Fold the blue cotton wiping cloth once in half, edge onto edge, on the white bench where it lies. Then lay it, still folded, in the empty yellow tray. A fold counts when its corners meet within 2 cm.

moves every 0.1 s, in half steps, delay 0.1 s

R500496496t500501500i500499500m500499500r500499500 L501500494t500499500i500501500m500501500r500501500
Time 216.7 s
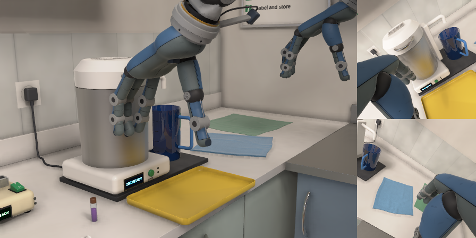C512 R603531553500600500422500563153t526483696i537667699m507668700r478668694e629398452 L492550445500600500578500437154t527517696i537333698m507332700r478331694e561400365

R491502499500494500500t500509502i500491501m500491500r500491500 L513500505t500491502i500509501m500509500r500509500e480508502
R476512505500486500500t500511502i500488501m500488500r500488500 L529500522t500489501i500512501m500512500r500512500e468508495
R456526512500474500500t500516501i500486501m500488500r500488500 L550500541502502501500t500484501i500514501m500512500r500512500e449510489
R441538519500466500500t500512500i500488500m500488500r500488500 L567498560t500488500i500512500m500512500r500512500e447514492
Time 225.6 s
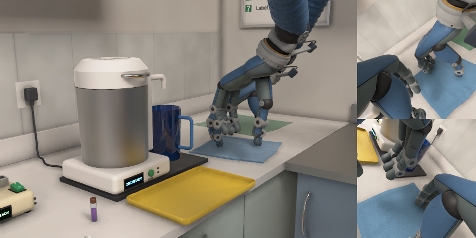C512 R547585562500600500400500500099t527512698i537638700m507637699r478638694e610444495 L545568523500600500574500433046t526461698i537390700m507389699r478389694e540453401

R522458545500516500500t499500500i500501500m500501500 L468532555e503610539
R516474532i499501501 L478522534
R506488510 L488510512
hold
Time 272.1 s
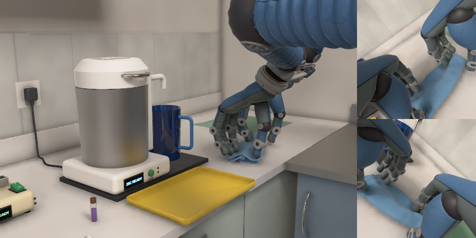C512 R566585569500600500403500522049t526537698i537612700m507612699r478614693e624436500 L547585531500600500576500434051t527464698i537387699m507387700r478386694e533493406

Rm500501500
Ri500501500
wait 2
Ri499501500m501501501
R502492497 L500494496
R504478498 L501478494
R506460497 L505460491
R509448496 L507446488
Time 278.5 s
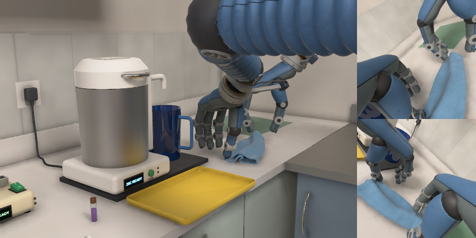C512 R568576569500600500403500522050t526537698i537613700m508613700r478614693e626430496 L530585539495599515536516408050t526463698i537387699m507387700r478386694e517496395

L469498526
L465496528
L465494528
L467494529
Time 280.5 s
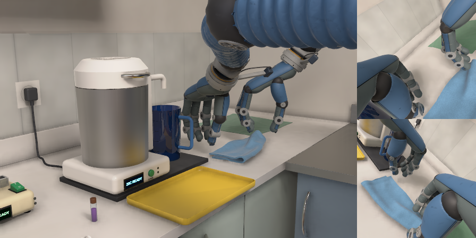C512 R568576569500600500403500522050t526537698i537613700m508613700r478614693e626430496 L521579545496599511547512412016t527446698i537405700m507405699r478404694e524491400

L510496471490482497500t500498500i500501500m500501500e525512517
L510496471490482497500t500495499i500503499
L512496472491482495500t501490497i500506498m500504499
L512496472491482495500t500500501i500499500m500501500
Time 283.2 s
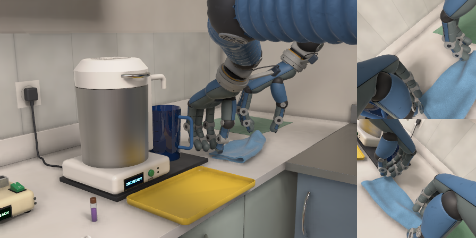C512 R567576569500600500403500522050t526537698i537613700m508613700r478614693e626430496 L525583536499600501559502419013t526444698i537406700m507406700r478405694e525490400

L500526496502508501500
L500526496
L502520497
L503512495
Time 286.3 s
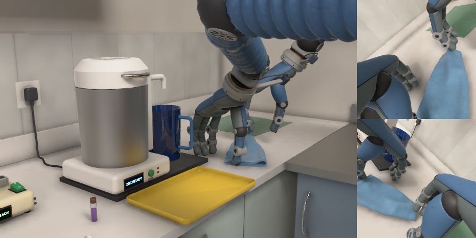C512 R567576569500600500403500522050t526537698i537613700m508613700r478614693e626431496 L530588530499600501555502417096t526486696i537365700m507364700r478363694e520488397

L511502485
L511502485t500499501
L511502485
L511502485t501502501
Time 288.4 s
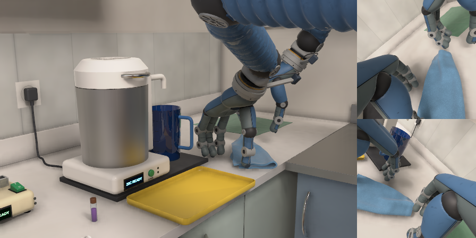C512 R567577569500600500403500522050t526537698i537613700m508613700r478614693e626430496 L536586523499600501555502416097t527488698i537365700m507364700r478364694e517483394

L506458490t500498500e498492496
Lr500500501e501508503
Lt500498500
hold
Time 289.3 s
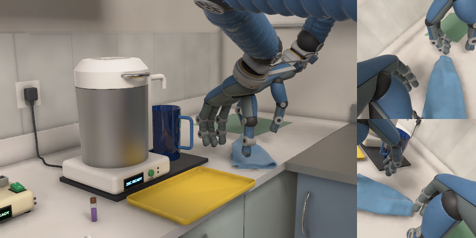C512 R568576569500600500403500522050t526537698i537613700m508613700r478614693e626430496 L536578522499600502553502415095t527486698i537365700m507364700r478364694e516479392

L512490479498514499500t500489500i500512500m500512500
L515488474498520499500t500489500i500512500m500512500r500512500
L516486472498522499500t500491500i500512500m500512500r500512500
L516488472498522499500t500491500i500512500m500512500r500513500
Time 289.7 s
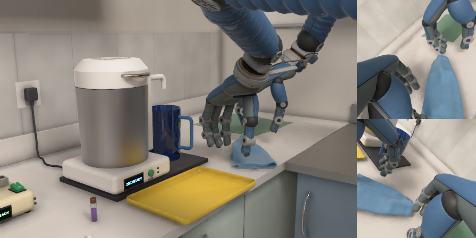C512 R567576569500600500403500522050t526537698i537613700m508613700r478614693e626430496 L538577520499600501546502411069t527474698i537379700m507378700r478378694e513477389

L515488474498520499500t499491500i500512500m500512500r500513500
Lt499490500i500512500m500512500r500513500
L506494490499506497500t500489500i500512500m500512500r500512500
Lt500489500i500505500m500506500r500506500
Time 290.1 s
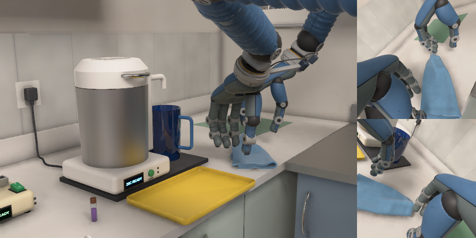C512 R567576569500600500403500522050t526537698i537613700m508613700r478614693e626430496 L540576517499600501537502407046t526464698i537392700m507392700r478393694e510476387

Lt500488500i500505500m500505500r500503499
L500496496t500495498i500504499m500503499
Lt500497500i500502500m500502500r500501500
Lt500495498i500502499m500502499
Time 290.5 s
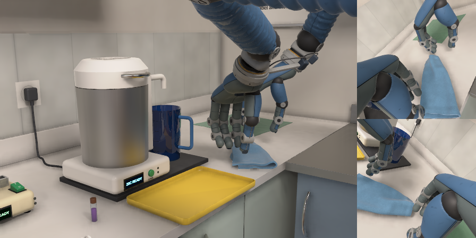C512 R567577569500600500403500522050t526537698i537613700m508613700r478614693e626430496 L540576516500600501536501407024t527451698i537402699m507401699r478400693e510476386

Lt501488498i500505499m500503499
Lt500499500i500501500m500501500
Lt500496500i500503500m500501500
Lt499506502i500496501m500498501
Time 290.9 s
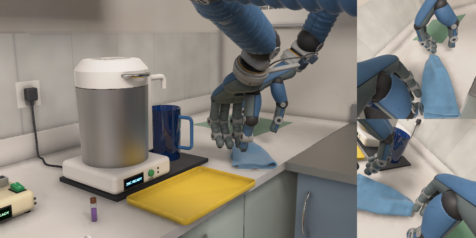C512 R567576569500600500403500522050t526537698i537613700m508613700r478614693e626430496 L540576516500600501536501407016t527445697i537404699m507403699r478400694e510476386

hold
L501504494
L502518489503500502500i500499500
L502534485505500503500
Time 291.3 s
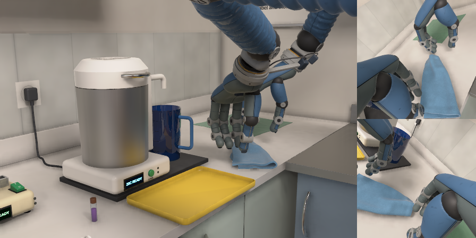C512 R567576569500600500403500522050t526537698i537613700m508613700r478614693e626430496 L540576516500600501536501407022t526449698i537401700m507401700r478400694e510476386

L501542482507500504500
L502544485
L502544489
L500538493
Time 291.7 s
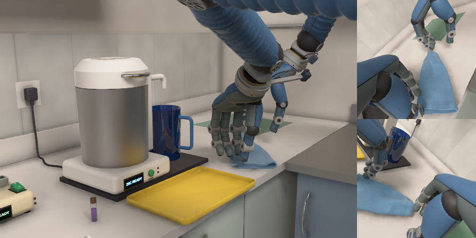C512 R567576569500600500403500522050t526537698i537613700m508613700r478614693e626430496 L540584514498600504536505407022t526449698i537401700m507401700r478400694e509479386

L500526496
L499516497
L500510496500500500500
L500508496
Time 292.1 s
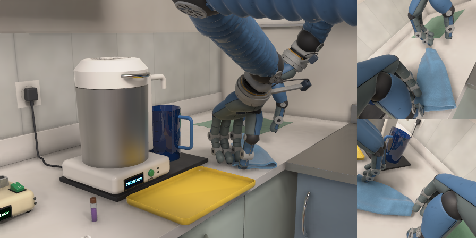C512 R568576569500600500403500522050t526537698i537613700m508613700r478614693e626430497 L540587514498600505536505407022t526449698i537402699m507401700r478400694e509481386

L501506494i500499501
hold
L501504494
Lt501500500i500498501
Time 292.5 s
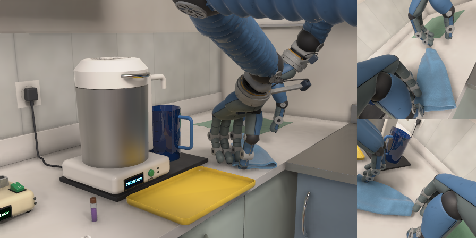C512 R567577569500600500403500522050t526537698i537613700m508613700r478614693e626431497 L540587514498600505536505407022t526450698i537402700m507401700r478400694e509481386

hold
hold
L500490496500500500500
L500486496t500499499i500497500
L500482496505500503500
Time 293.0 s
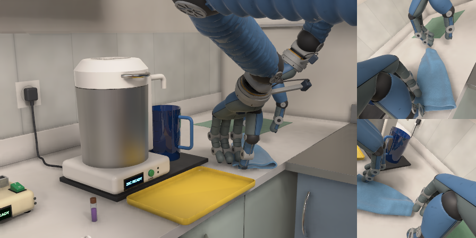C512 R567576569500600500403500522050t526537698i537613700m508613700r478614693e626431497 L540587514498600505536506407022t527449698i537402700m507401700r478400694e509480386

L499484497510500503500
L500492496510500503500t500501501i501500500
L500502496i500501500
L502506497502500501500i500502500
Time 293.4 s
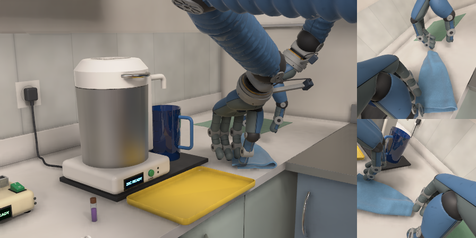C512 R568576569500600500403500522050t526537698i537613700m508613700r478614693e626430497 L540585515497600509536510407022t527449697i537399700m507401700r478400694e508479384

hold
L501498498
hold
hold
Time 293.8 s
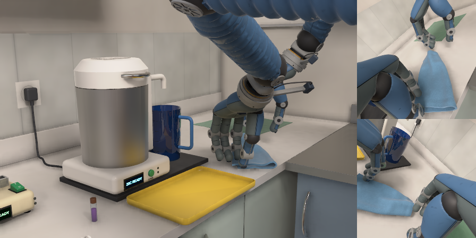C512 R568576569500600500403500522050t526537698i537613700m508613700r478614693e626430497 L540586515496599510536511407022t527450698i537401700m507401700r478400694e508480385

L500498496
L499502497
L501506498
L501506498
L502506497
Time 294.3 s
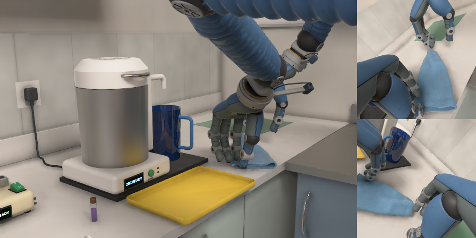C512 R567576569500600500403500522050t526537698i537613700m508613700r478614693e626430497 L540587515496599510536511407022t526450698i537401700m507401700r478400694e508480385

L500508496
L500506496
Lt500500499
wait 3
L500502496
hold
Lt500499501
Lt500505501i500494499m500495500r500495500
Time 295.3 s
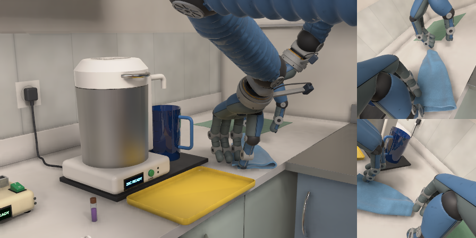C512 R567576569500600500403500522050t526537698i537613700m508613700r478614693e626431497 L540587515496599510536510407022t526450697i537401700m507401700r478400694e508481385

L498504499500500500500t500515501i500484499m500486500r500488500
L499504502t500521500i500479499m500485500r500488500
L498504503498500499500t500522500i500481499m500489500r500489500
L499504502t500519500i500489500
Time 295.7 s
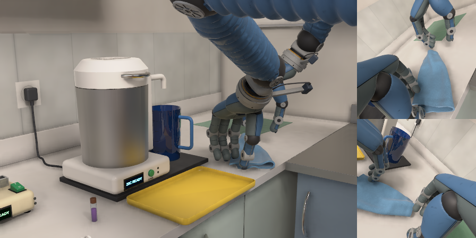C512 R567576569500600500403500522050t526537698i537613700m508613700r478614693e626431497 L540587516497600509536510407052t526462697i537382699m507386700r478388694e508481385

L497504501498500499500t501514500i500501501
L499502502497500501500i500506502
L499502502t500507501i500507501
L498502503500500500500
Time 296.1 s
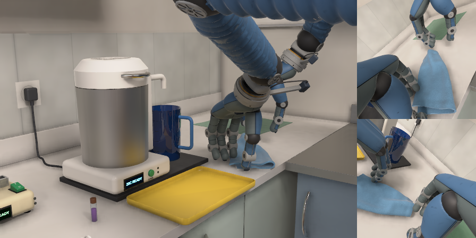C512 R567576569500600500403500522050t526537698i537613700m508613700r478614693e626430497 L539587517498600507536508407062t527472697i537382700m507385700r478385694e509480386

L498504503500500500500t499501502i500503500
L498504503498500499500t499499502
L498504503t499496501
L498504503t500494500
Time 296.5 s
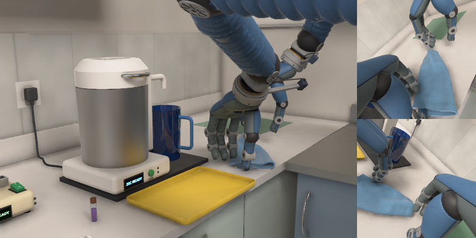C512 R568576569500600500403500522050t526537698i537613700m508613700r478614693e626430497 L539587518499600505536505407063t527475699i537386700m507385700r478385694e511480388

L498504503502500501500t500492500
L497504501t500495499i500502499m500501500r500502500
Lt500491498i500505499m500503499r500508500
Lt501489498i500506499m500504499
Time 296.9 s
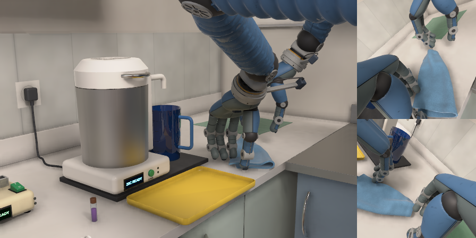C512 R567576569500600500403500522050t526537698i537613700m508613700r478614693e626431497 L539587519499600505536505407056t526469698i537388699m507386699r478387694e511481388

Lt500491499i500504500
Lt500496500m500501500r500502500
Lm500501500r500502500
Lt500501500i500501500r500503500
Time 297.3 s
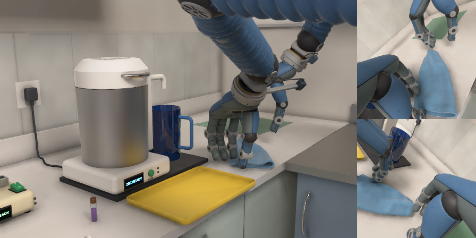C512 R568576569500600500403500522050t526537698i537613700m508613700r478614693e626430497 L539587519498600506536506407045t527462697i537392699m507389699r478393694e511481388

R501492491 L500488496
R497486482 L500466496t500502500
R494484478 L500456496
R495484481 L501462494m500500501
L501480494t500502501i500493501m500495501r500489500
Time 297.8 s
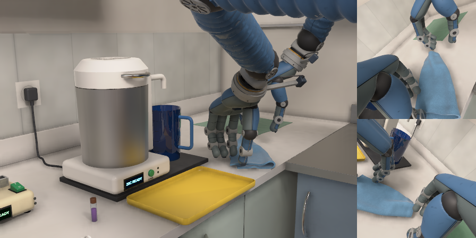C512 R567576568500600500403500522050t526537698i537613700m508613700r478614693e626429495 L539584519498600506536506407046t527463697i537392699m507390699r478395694e511478387

hold
hold
Li500498500m500499500
hold
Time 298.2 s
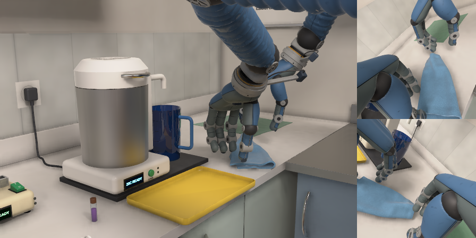C512 R567575567500600500403500522050t526537698i537613700m508613700r478614693e626428495 L539582519498600505536506407054t526465698i537386700m507385700r478385694e511477387

Rt500502500i500498500m500497500r500499500 Lt500496500i500503500m500502500r500502500
R498490487500498500500t500505500i500495500m500494500r500495500 L507482495500498500500t500493500i500506500m500505500r500506500
R494484475500496500500 L518466497500494500500i500506500m500505500
R491484467501490503500t500504500i500495500m499495500r500495500 L530462497502486501500t500495500i500506500m500505500r500506500
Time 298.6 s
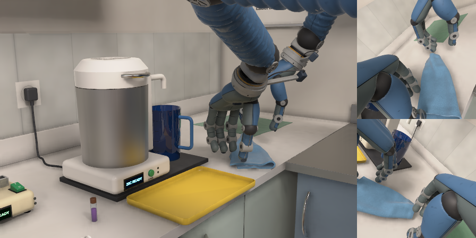C512 R566574566500600500402500522043t526540698i537610700m508609700r478611693e626427494 L539581518498600506537506407046t527461698i537390700m507388700r478388694e511475387

R491490464500482504500i500498499m500498499r500497500 L536472498502474504500t500500499i500502500m500501500r500504500
R494498466499474506500t500499500i500499500r500499500 L539486497502464504500t500494498i500505499m500502499
R492504470499468506500t500503499i500498499m500498499r500499500 L542496499502458504500t499500500i500501500m500501500e559508553
R492506470498466508500t501509498i500495499m500497499 L540500498501456503500t500494499i500505499m500503499e563514555
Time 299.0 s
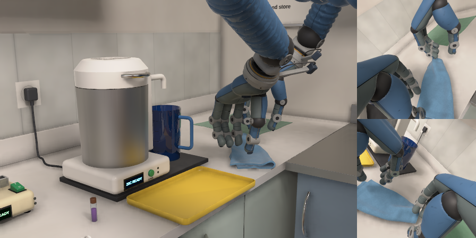C512 R565573561498600500401498514038t527542698i537606699m507606699r478607693e628427495 L544576518497600507548508412039t527457697i537394700m507391700r478393694e515472390

R491506467498466508500t501515497i500491498m500495499 L540500498501454503500t501488498i500507498m500504499e570520559
R492504465498468508500t500498501i500502501m500501501 L540498498501454505500t500501500i500499500m500501500
R492504465499468509500t499494501i500504501e493538528 L543498497501454505500t500504501m500501501
R493504468499468509500t499491502e491542527 L543498497501456505500t499508502
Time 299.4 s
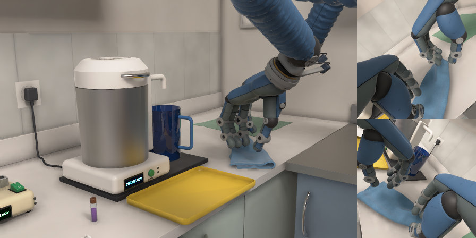C512 R563575556494600499401494492027t527550697i537602699m507604699r478607693e630430499 L551577519493600507571510430029t527451696i537398699m507394699r478393694e528473401

R491506467499466509500e491544527 L543498497501456503500
R492506470499468506500 L540498498501458503500
R491506472499470506500 L538498499501460503500e572558547
R495504476498476503500 L534498501501468505500e551594536
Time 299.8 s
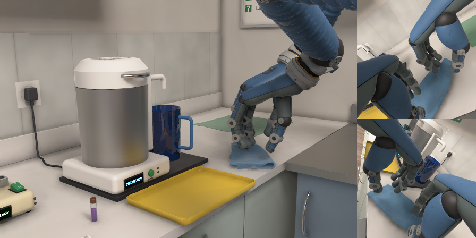C512 R561576551490599497404489472036t526543698i537606699m507606700r478607693e630434502 L557577519490599506586511451036t526456698i537395700m507394700r478393694e541476408

R495500481500482504500 L527500497500474504500e529632526
R497500485498488503500 L515502495501482503500e516616516
Le509578505
hold
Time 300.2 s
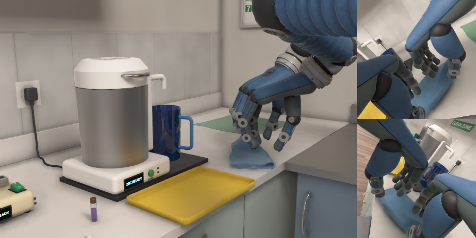C512 R561577549488599496408487463036t526543698i537606699m507606700r478607693e629435503 L561576519488599504592513463036t526456698i537395700m507394700r478393694e543490411

R500496496500500500500
hold
hold
hold
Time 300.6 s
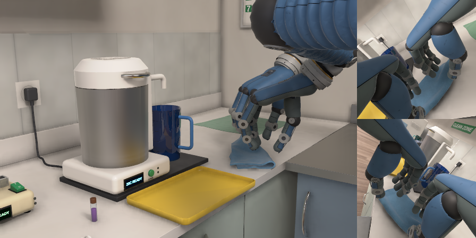C512 R560577548488599495408487462036t526543698i537606699m507606700r478607693e629436503 L561577519488599505593513465036t526456698i537395700m507394700r478393694e543494411

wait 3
R500500496 L499502497
R500516496502500497500 L499516497499500497500
R499532495503500495500 L499532497499500495500
R498544496503500495500 L499542497497500494500
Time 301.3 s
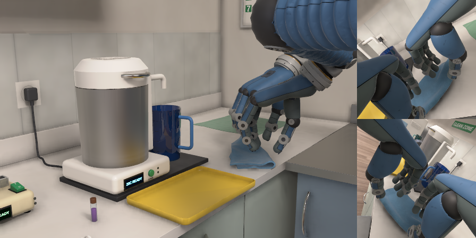C512 R560580548489599496408488462036t526543698i537606699m507606700r478607693e628437504 L561580519489599504593512465036t526456698i537395700m507394700r478393694e543495411

R498542496502500497500 L498542496
R501528498 L499528497
R502512497 L502514497
R500504496 L502504497
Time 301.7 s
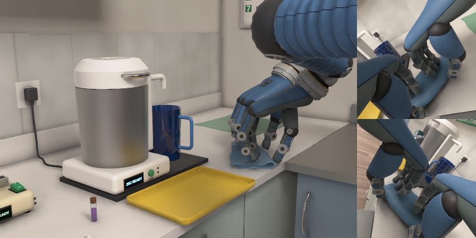C512 R560586548491600496408490462036t526543698i537606699m507606700r478607693e627441505 L561586519491600503593510465036t526456698i537395700m507394700r478393694e543498411

R499502495 L500502496
R499502495 L500504496
R499502497
hold
